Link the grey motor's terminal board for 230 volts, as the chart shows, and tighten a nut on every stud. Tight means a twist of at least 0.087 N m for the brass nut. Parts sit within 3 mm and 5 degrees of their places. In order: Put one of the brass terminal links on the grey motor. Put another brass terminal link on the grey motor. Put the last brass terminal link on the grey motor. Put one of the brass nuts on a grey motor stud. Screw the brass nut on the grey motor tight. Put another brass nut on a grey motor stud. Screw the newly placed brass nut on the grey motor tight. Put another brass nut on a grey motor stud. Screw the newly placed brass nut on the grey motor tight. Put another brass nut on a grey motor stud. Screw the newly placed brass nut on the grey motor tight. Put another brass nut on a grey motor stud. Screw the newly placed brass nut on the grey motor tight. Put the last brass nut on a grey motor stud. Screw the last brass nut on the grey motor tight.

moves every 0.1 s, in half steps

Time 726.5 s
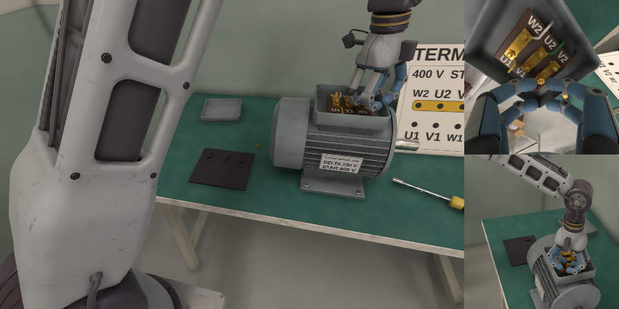C542 R571575366512599493580495560012t519486630i518514630m482514631r482486631e497484313

R508500506519406478500
R507500508519406485500
R508498511513406493500
R507498513504406497500
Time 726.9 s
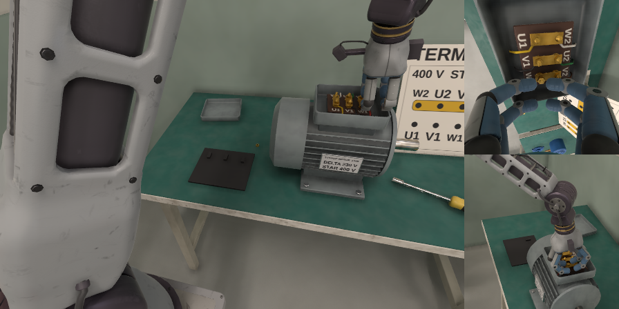C542 R573574369518597515522481596012t519486630i518514630m482514631r482486631e491479306

R503500515491414500500
R500500513482426499500
R497504510485450499500
R500508504491474500500
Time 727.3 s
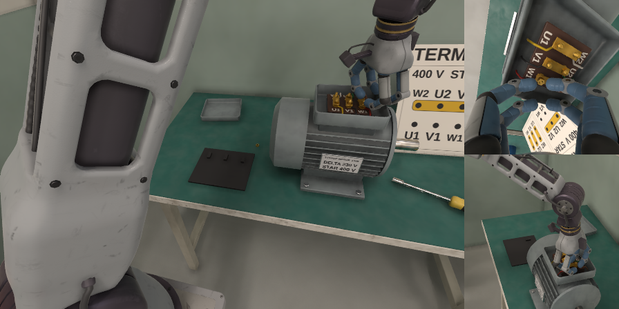C542 R573575371512599512477491597012t519486630i518514630m482514631r482486631e495481309

R499506502497488501500
hold
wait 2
Rt500503500i500497500m500497500r500503500
R502500501t500505500i500495500m500495500r500505500
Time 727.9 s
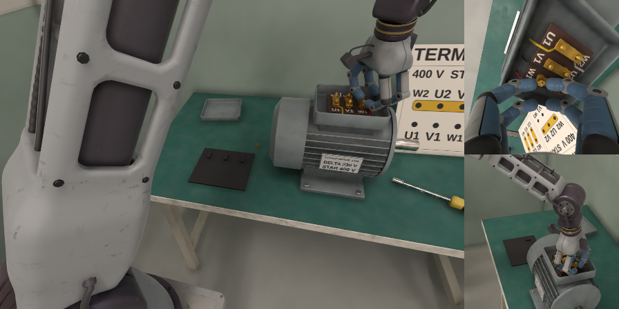C542 R572575371511599512473491596011t519487630i518514630m482514631r482486631e495482309

Rt500505500m500495500r500505500
Rt500501500i500495500m500495500r500505500
Rt500498500i500501500m500495500r500505500
Rt500500499i500499500m500499500r500501500
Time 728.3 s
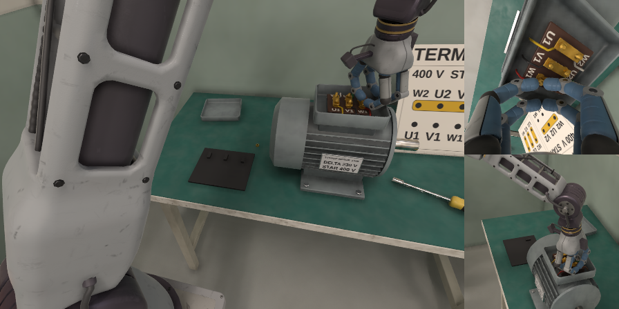C542 R573575371511599512474491596006t519489631i518510631m482508631r482492631e496482309

Rt500503499i500497498m500498498r500502498
Rt500504498i500494497m500496496r500504496
Rm500496497r500504497
Rm500496498r500504498
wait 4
R500502500500504500500
R501502498503514499500
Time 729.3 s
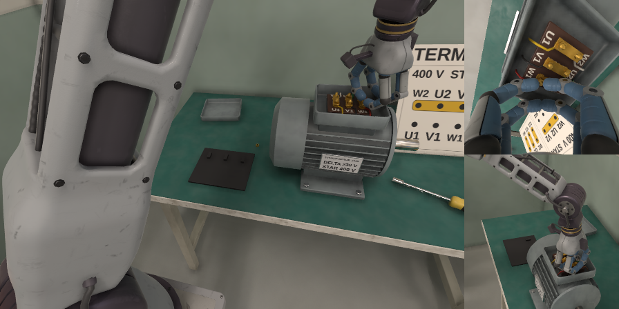C542 R573575371511599512476491597005t519489630i518510630m482506629r482494629e496482309

R500502496506522501500
R501500494512528502500
R501500494513534500500
R499500493512536499500
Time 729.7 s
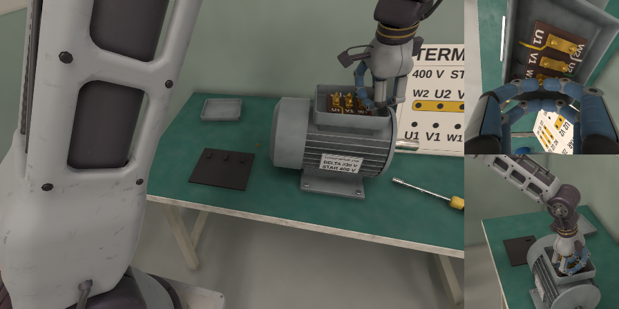C542 R573575370514598517498483599005t519489630i518510630m482506629r482494629e494480307

R498502495507536499500
R498502495503536499500
R500502496500538500500
R498502495500538500500
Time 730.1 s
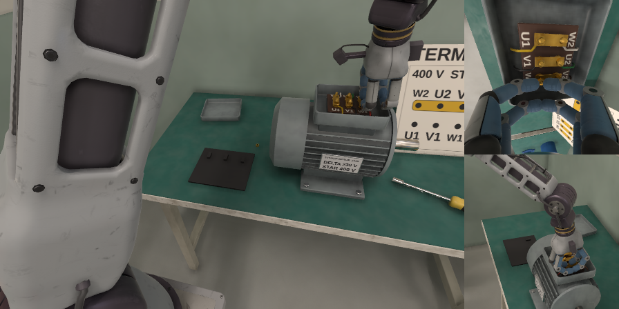C542 R573575369518597515525481595005t519489630i518510630m482506629r482494629e492479306

R497502496500538500500
R497502496500538500500
R497502496497536501500
R497502496496536503500
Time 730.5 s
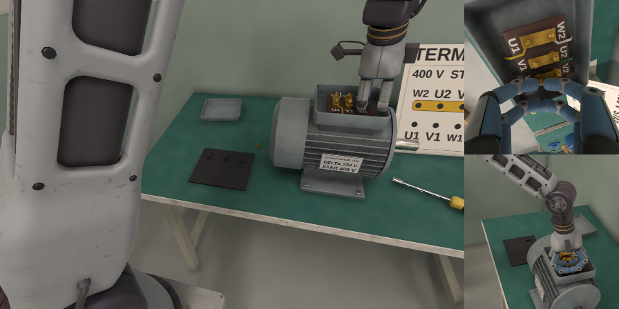C542 R572575367521597509550482585005t519489630i518510630m482506629r482494629e491479307

R497502496494536503500
R496502498490536506500
R496502498488534509500
R498500499489534512500
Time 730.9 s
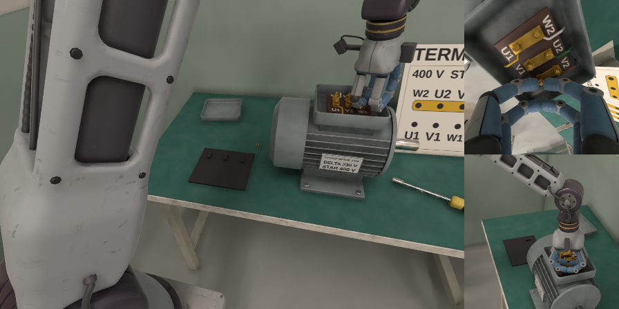C542 R572575366516599497571490570005t519489630i518510630m482506629r482494629e493481310

R499500497489534512500
R496502498490534510500
R496502498493534510500
R496502498495536509500
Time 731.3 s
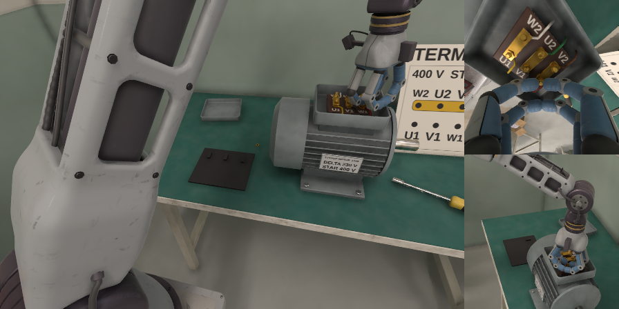C542 R571575366506599488587500549005t519489630i518510630m482506629r482494629e497485314

R496502498495536509500
R496502498494534511500
R496504498494534515500
R496504498495534518500
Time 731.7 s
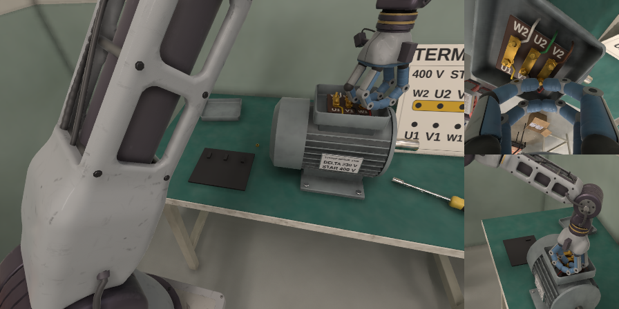C542 R569575365494599484596510525005t519489630i518510630m482506629r482494629e502489317

R496504498496534516500
R496502498497534514500
R496502500499536511500
R494502499500536504500
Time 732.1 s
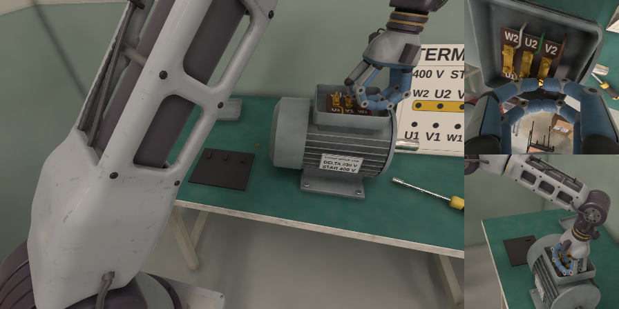C542 R568575365481597486598519499005t519489630i518509630m482506629r482494629e507493318

R494502499501536503500
R495502502500538500500
R495502502500538500500
R495502502500538500500
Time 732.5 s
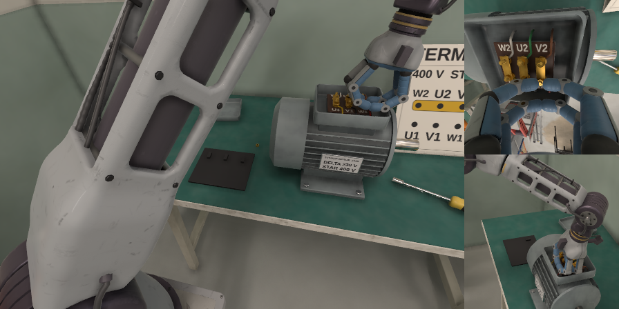C542 R567575365478597492594519472005t519489630i518509630m482506629r482494629e507492316

R495502502500538500500
R496502503500536500500
R496502503500536500500
R495502504500538500500
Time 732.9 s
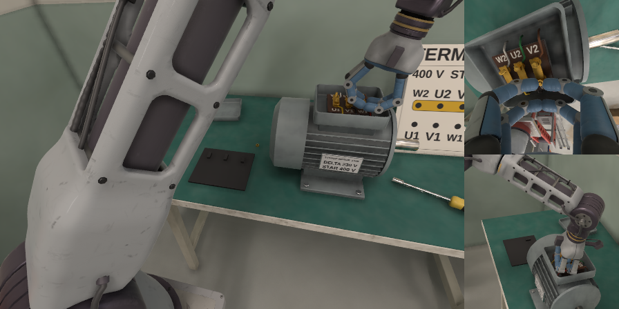C542 R566575366477597498583519447005t519489630i518509630m482506629r482494629e506490314

R495502504500538500500
R495502504500538500500
R495500504500536500500
R495500504500536500500t500505498i500496499
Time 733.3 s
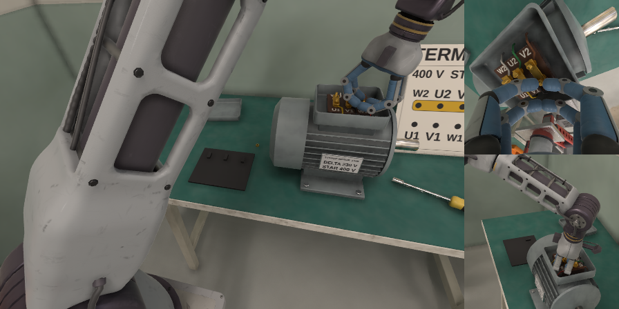C542 R565575366477597505565519426005t519489630i518510630m482506629r482494629e505488312

R497500505500538500500
R497502505500538500500
R497502505500538500500
R497502505500536500500
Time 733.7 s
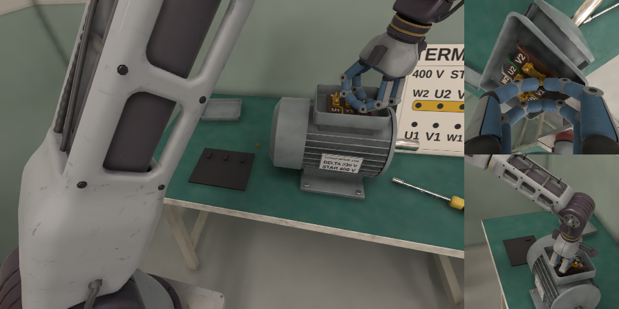C542 R564575368479597511541519411005t519489631i518510630m482506629r482494629e503486310

R499502506500534500500
R500502504500528500500
R499502502500520500500
hold
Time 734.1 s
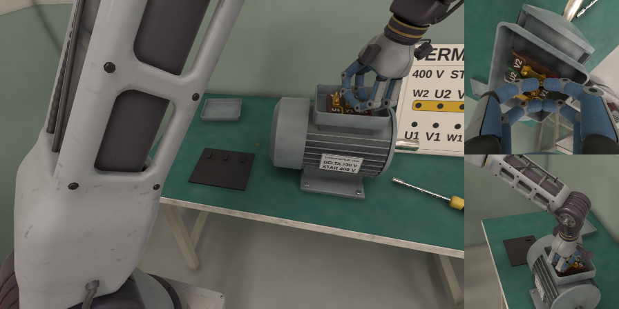C542 R564575369482597515524519405005t519490631i518510630m482506629r482494629e501485309

hold
Rt500503498i500496499m500497499r500503499
Rt500501499i500498499m500499499r500501499
Rt500499500i500501500m500501500r500499500
hold
Rt500499500i500502500m500501500r500499500
Rt500498500i500502500m500501500r500499500
Rt500496500i500503500m500503500r500497500
hold
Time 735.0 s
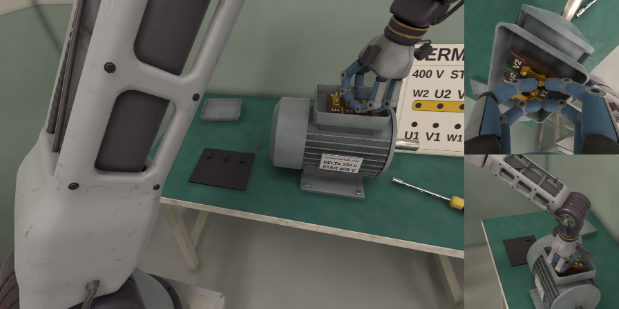C542 R564576368482597515524519405011t519486630i518513630m482509630r482491630e501485309

Rt500499500m500504500r500496500
Rm500504500r500496500
Rm500503501r500497501
R500496500500496500500
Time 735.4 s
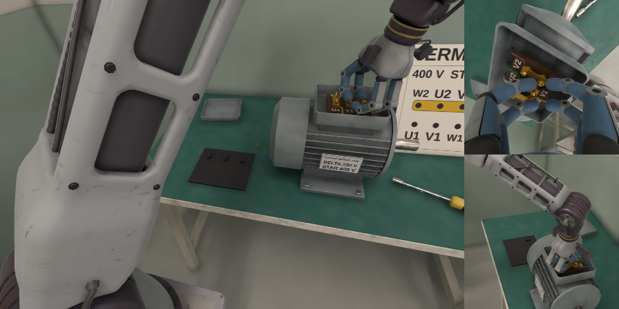C542 R564575368482597514525519405012t519486630i518514630m482513630r482487630e501485309

R501492498500486500500
R502494496500464500500
R504498493500438500500
R507502490500418500500
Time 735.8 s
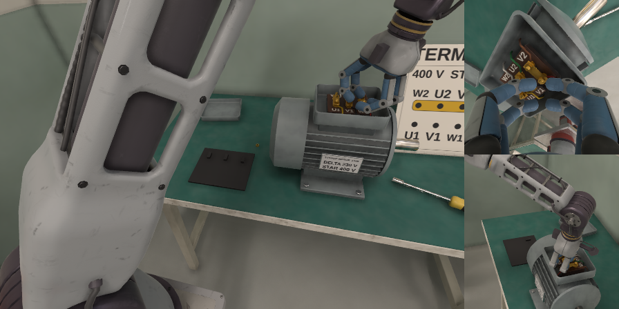C542 R564574367478597508555519419012t519486630i518514630m482513631r482487631e503486310

R512502491500408500500
R514500494500402500500
R514500496500400500500
R513500498498400499500
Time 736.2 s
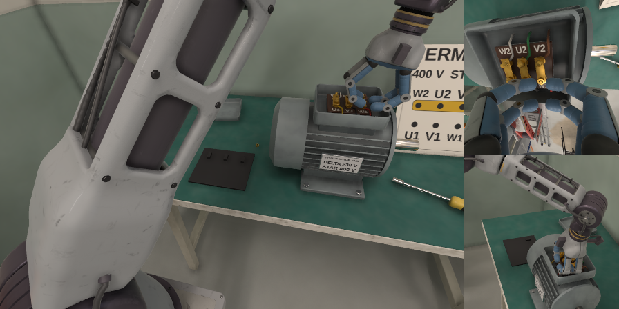C542 R567575365479597491595519476012t519486630i518514630m482513631r482487631e506491315

R513502500498402495500
R512500502503406481500
R510500503509410466500
R507496504514408465500
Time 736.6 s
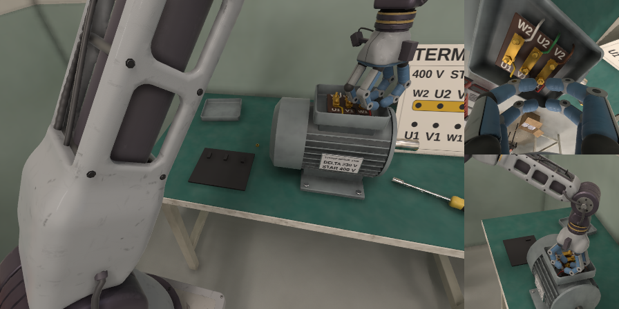C542 R570575366504599487590502544012t519486630i518514630m482513631r482487631e500487316

R506500506518408471500
R508500506520408479500
R509500509520406484500
R509500509514406491500
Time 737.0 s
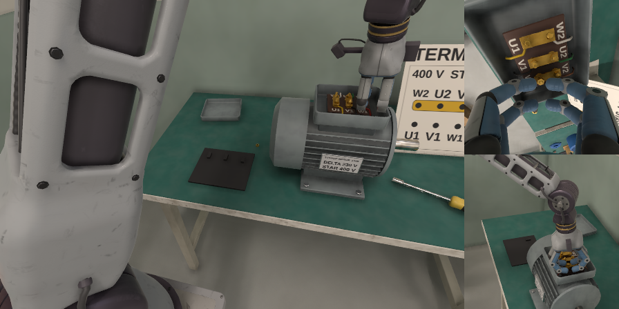C542 R572575368520597511540482590012t519486630i518514630m482513631r482487631e492479307

R506498510504406497500
R504500514493412501500
R500500513484424500500
R499504511485448499500
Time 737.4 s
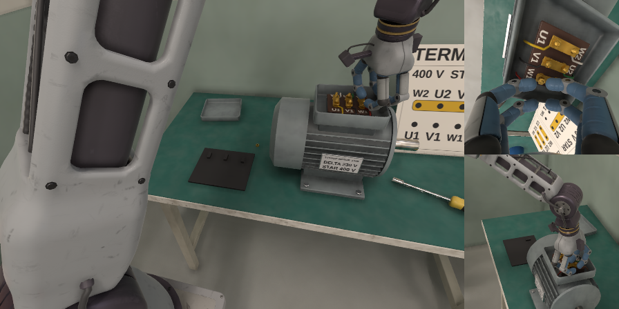C542 R573575371512598514482489598012t519486630i518514630m482513631r482487631e494481308

R499506506492472498500
R501506503496488500500
hold
hold
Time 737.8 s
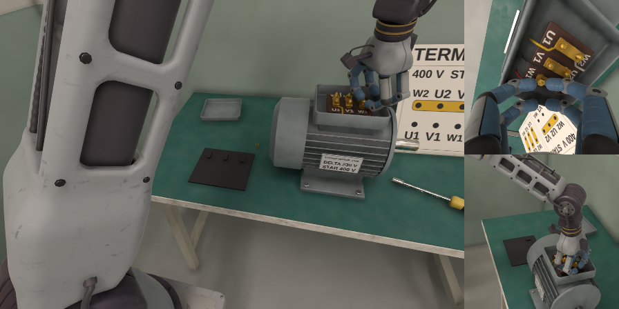C542 R573576371511599512474492596012t519486630i518514630m482513631r482487631e496482309

hold
Rt500503500i500497500m500497500r500503500
R498500499t500506500i500495500m500495500r500505500
Rm500495500r500505500
Rt500501500i500495500m500495500r500505500
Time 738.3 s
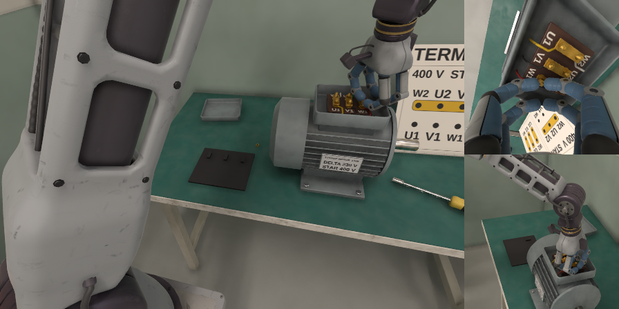C542 R573576371511599512474491596006t519490631i518511631m482509631r482491631e495482309

Rt500498500i500500499m500495500r500505500
Rt500501499i500497498m500498499r500502499
R500500500t500504498i500495497m500496497r500504497
R500500500
Rt500504498i500494498r500504497
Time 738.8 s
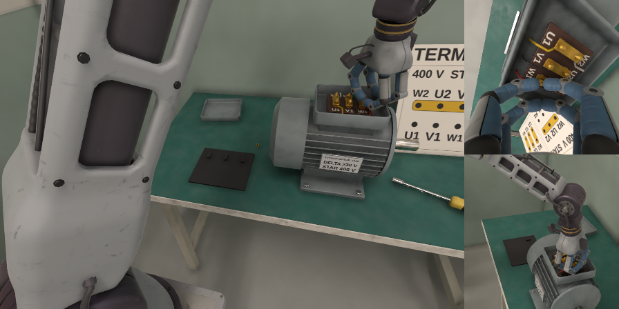C542 R573575371511599512474491596005t519490631i518510630m482506630r482494630e495482309

hold
hold
R501502498503508499500
R502500496504518500500
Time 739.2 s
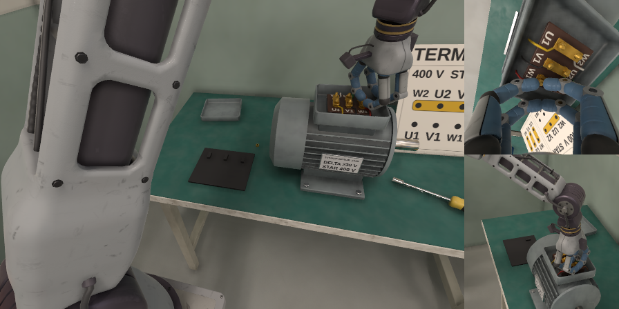C542 R573575371511599512478490597005t519490631i518510631m482506630r482494629e495481309

R501500494511526501500
R501500494513532500500
R501502494511536501500
R500502496509536500500
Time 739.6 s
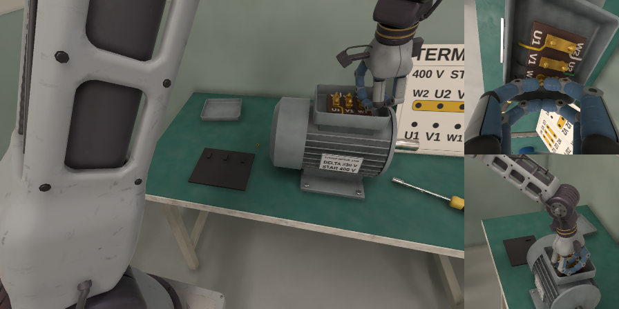C542 R573575370514598517502482598005t519490630i518511631m482506630r482494629e494480307

R498500495505536498500
R498500495503538499500
R498502495500538500500
R498502495499538502500
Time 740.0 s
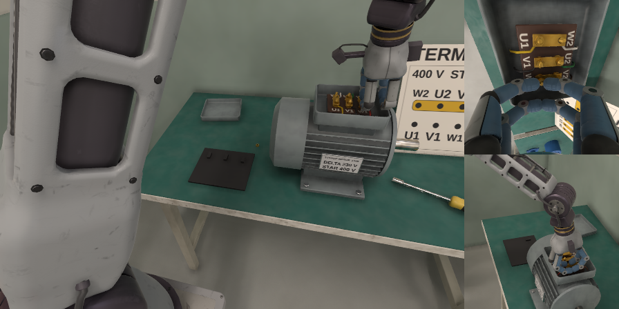C542 R573575368519597514529481594005t519490630i518511631m482506630r482494629e492479306

R498502495500538500500
R498500495498536499500
R498500495497536501500
R497500496495536504500
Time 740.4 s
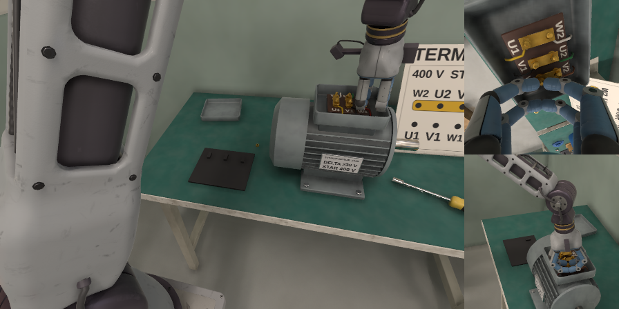C542 R572575367521597507554482583004t519490630i518511631m482506630r482494629e491479307

R497502496492536507500
R499502497488534509500
R499502497487534511500
R499502497487534511500
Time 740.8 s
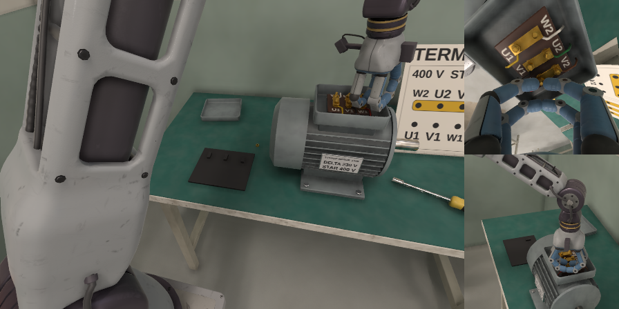C542 R571575366514599495574493567004t519490630i518510631m482506630r482494629e494482311

R499504497490534510500
R498504499493534510500
R497504496495536509500
R497502496496536507500
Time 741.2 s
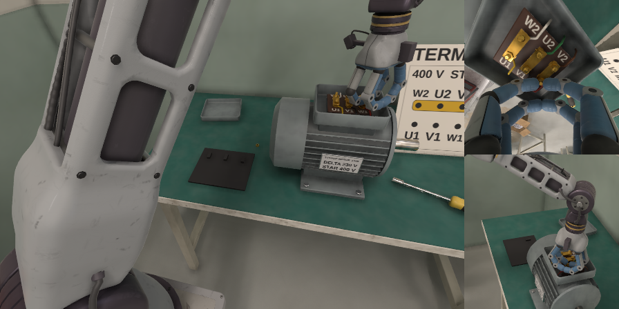C542 R570575365505599488589501545005t519489631i518510631m482506630r482494629e498485315

R497502496494534511500
R496502498494534515500
R498502499496534516500
R498502499496534516500
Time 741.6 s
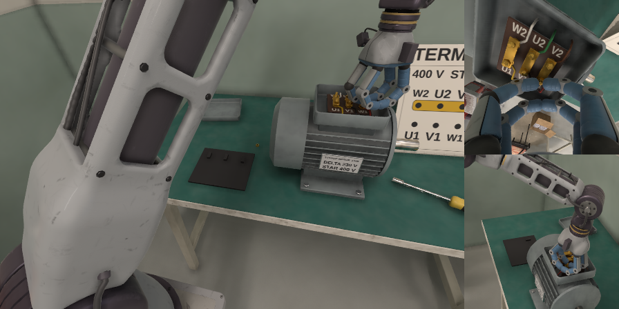C542 R569575365491598484597512521004t519489631i518509630m482506630r482494629e503489317

R496502498497534514500
R496502498498536512500
R496502498498536508500
R495504497501536503500
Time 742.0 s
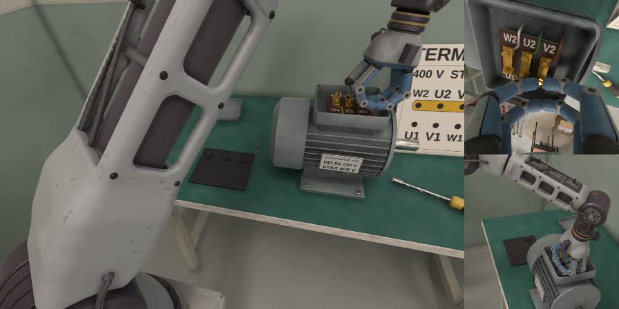C542 R568575365480597487598519495004t519489631i518509630m482506630r482494629e507493318

R494504499500538500500
R494502499500538500500
R495502502500536500500
R495502502500536500500
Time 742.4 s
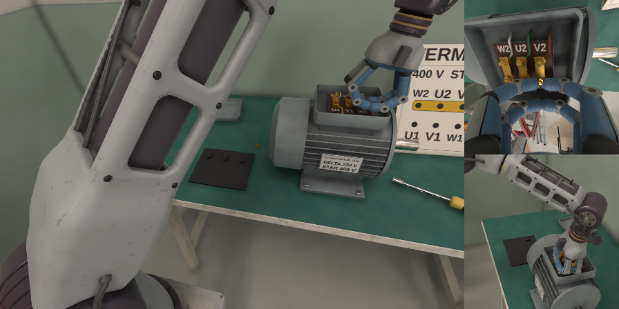C542 R567575365478597493593519468005t519489631i518509630m482506630r482494629e507491316

R495502502500538500500
R495502502500538500500
R496502503500538500500
R495502504500538500500
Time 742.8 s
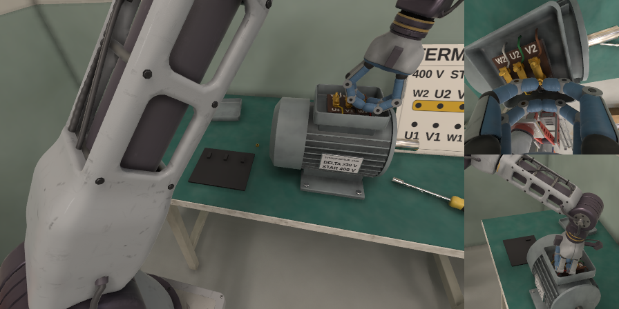C542 R565575366477597499580519443005t519489631i518509630m482506630r482494629e506490313

R495504504500538500500
R497504505500536500500
R497504505500536500500
R497504505500538500500
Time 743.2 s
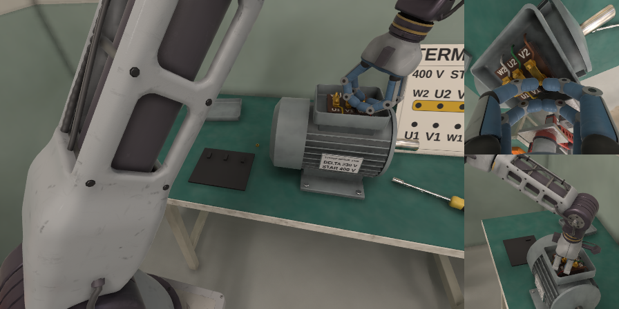C542 R564575367478597506562519424005t519489631i518509630m482506630r482494629e504488312

R497504505499538502500
R497502505500538500500
R499502506500538500500
R500502504500536500500
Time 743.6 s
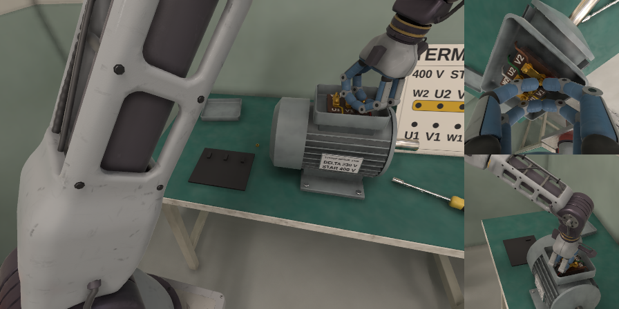C542 R564575368480597512537519409005t519489631i518509630m482506630r482494629e502486310

R500502504500530500500
R498502504500524500500
R499502502500514500500
hold
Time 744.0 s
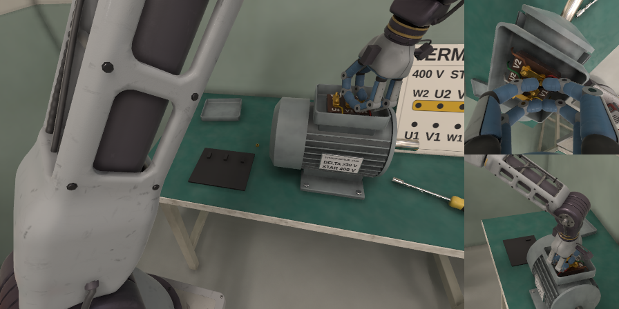C542 R564575368482597515524519405005t519489631i518509631m482506630r482494629e501484309

hold
Rt500504498i500497498r500503498
Rt500501500i500499500m500499500r500501500
Rt500499500i500501500m500501500r500499500
hold
Rt500498500m500501500r500499500
Ri500502500m500501500r500499500
Rt500496500i500504500m500503500r500497500
Ri500503500
Rt500499500m500504500r500496500
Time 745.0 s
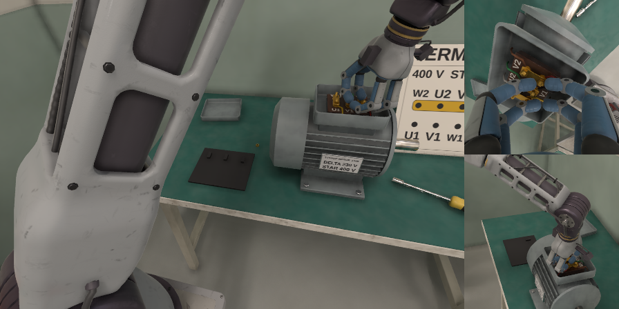C542 R564576368482597515524519405012t519485631i518513631m482510630r482491630e501484309

Rt500501500m500504500r500496500
hold
R500496500500494500500r500498501
R503492499500484500500m500501501
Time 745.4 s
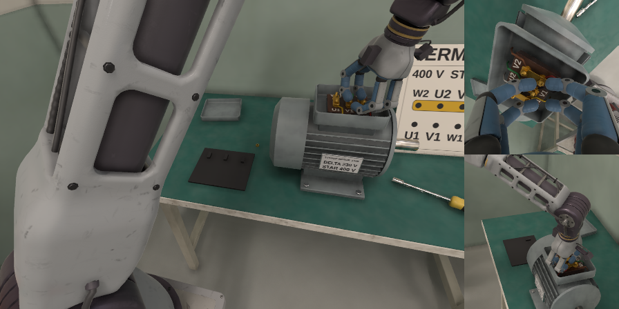C542 R564575368482597515526519405012t519486631i518513631m482513630r482487630e501485309

R505492496500460500500
R506496492500436500500
R509500491500418500500t500501500
R512502491500406500500
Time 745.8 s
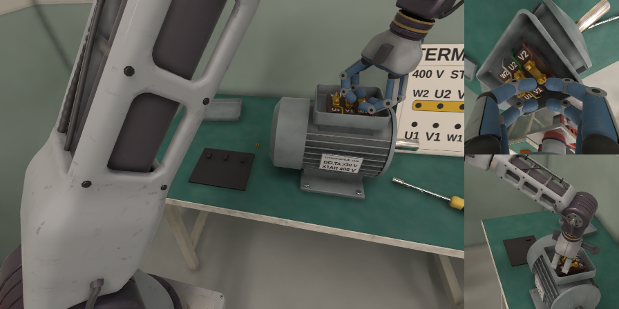C542 R565574367477597506563519425012t519486631i518513631m482514631r482486631e504488311

R513500493500402500500
R514500496500400500500
R513502498499400497500
R512502499499402493500
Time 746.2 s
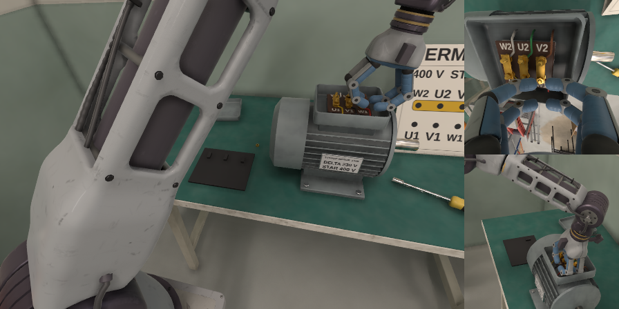C542 R568575365480597489597518487011t519487631i518513631m482514631r482486631e507492316

R510500503502406479500
R510500503509410466500
R509498505514410465500
R508498506518408471500
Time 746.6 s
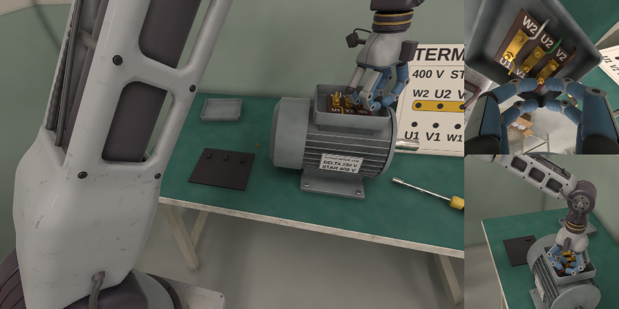C542 R571575366509599490585498553011t519487631i518513631m482514631r482486631e497484314

R507498508520406479500
R506498510519406485500
R506500510511406492500
R505500512504406497500
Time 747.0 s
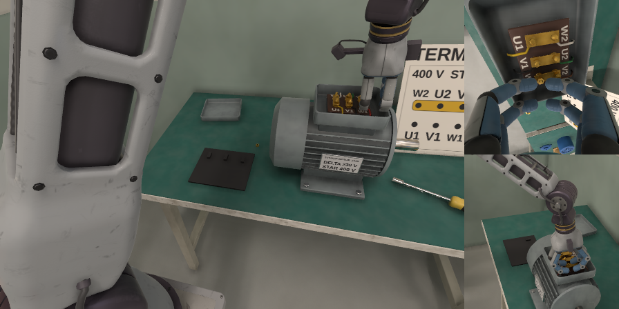C542 R573574368519597513530482593011t519487631i518513631m482514631r482486631e491479306

R504502514493414501500
R502500513482426499500
R499504511485450499500
R499508506491474500500
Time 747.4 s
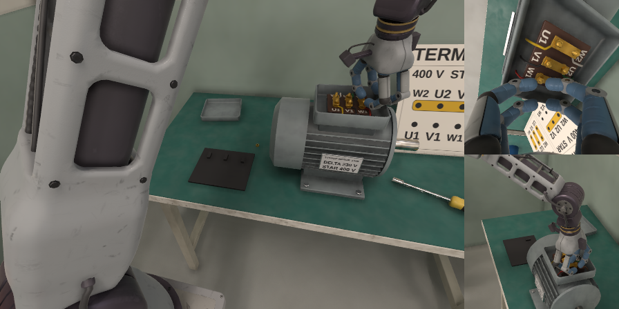C542 R573575371512598513478490597011t519487631i518513631m482514631r482486631e495481309

R501506503497490501500
R500502500500496500500
hold
R500500500
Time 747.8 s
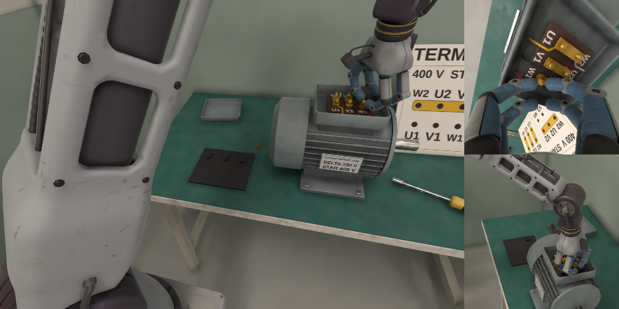C542 R573576371511599512473491596011t519487631i518513631m482514631r482486631e496482309

Rt500501500i500499500m500498500r500502500
Rt500505500i500495500m500495500r500505500
R498500499m500495500r500505500
Rt500504500i500495500m500495500r500505500
Rt500498500i500500499m500495500r500505500
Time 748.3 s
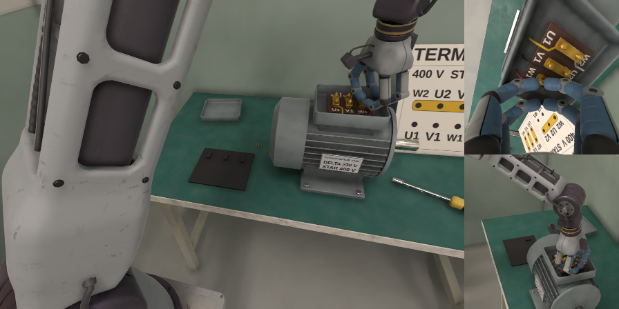C542 R573575371511599512474491596005t519490631i518511631m482509631r482491631e495482309

Rt500500499i500498499m500499499r500501499
Rt500503497i500495497m500497497r500503497
Rt500504497i500494497m500496496r500504496
Rt500504498
Rr500503499
Rm500497499
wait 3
R500502500500504500500
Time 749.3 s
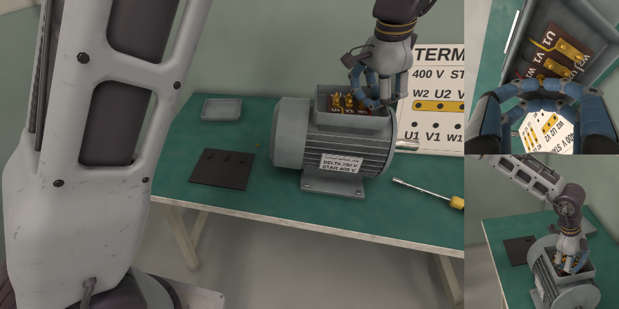C542 R573576371511599512474491596005t519490630i518510630m482506629r482494629e495482309

R501502498502514501500
R499502497506522501500
R500502496512528502500
R501500494513534500500
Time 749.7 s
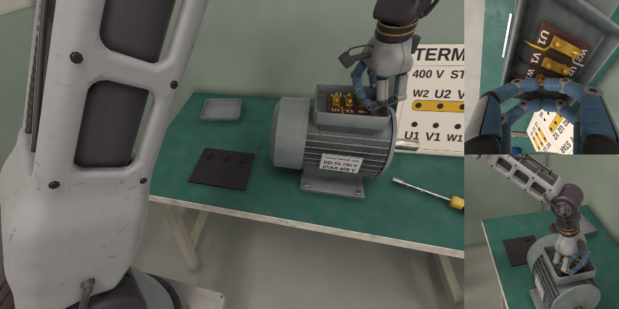C542 R573576370512598515488486598005t519490630i518510631m482506629r482494629e495481308

R501500494512536499500
R498500495507536499500
R498500495503538499500
R500502496500538500500
